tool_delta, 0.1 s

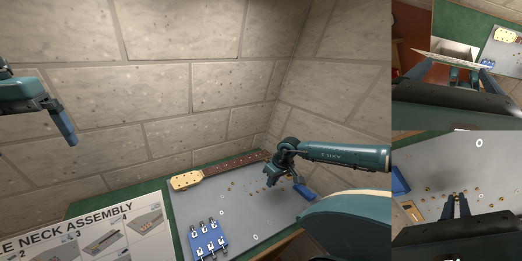R 336 507 368, 0 100 1, -93 0 -36, 12. L -314 160 198, 0 100 0, 93 0 37, 110. Base. Head -22 32. Camera 608, 0 53 85, 100 0 0

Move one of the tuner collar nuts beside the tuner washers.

R497554514499500500496 L500500500 B500500500
